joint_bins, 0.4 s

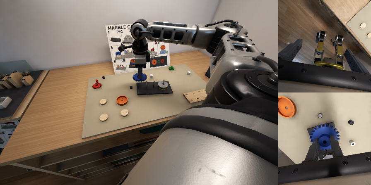R joints 90 75 -88 105 -90 92 -17, 406 -381 906, 0 -1 -100, 72 -69 0, 28. L joints 121 40 -80 113 125 -106 81, 317 129 1114, 0 0 -100, 0 -100 0, 110. Torso joints 353. Base. Head -46 46. Camera 96 -58 1228, 49 -50 -72, -72 -70 0

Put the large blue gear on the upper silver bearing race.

123 187 133 150 129 128 86 0 128 128 128 128 128 128 128 255 128 128 128 128 128 128
